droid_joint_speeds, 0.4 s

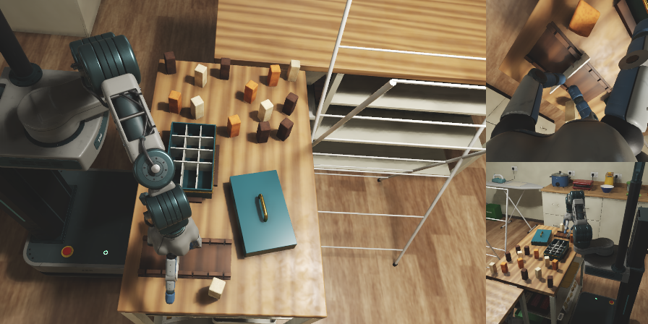R joints -32 95 41 78 0 61 -62, 416 -325 91, 0 0 -100, 100 -1 0, 15, tips 0 -17 157, 124 0 138, 0 17 157, -124 0 138. Torso joints 597. Base. Camera 492 -594 1011, 9 49 -87, 100 0 10

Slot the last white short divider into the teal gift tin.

[0.02, -0.03, 0.17, 0.03, 0.00, -0.20, 0.00, 0.90, 0.000, 0.000, 0.000, 0.000, 0.000, 0.000, 0.000, 0.000, 0.000, 0.000, 0.000, 0.000, 0.000, 0.000, 0.000, 0.000]
